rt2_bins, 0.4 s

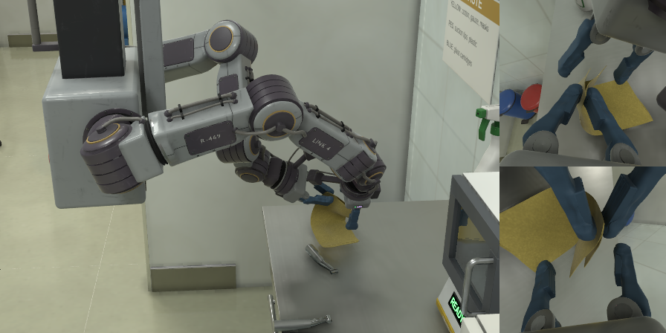R 487 2 61, 2 61 -80, 3 79 61, 68. L 442 21 79, 87 6 -49, -23 -84 -49, 2. Base. Camera 121 -1342 773, 11 91 -41, 99 -12 -1

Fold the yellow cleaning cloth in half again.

0 133 131 126 128 128 128 185 128 128 128 128 128 128 239 128 128 128
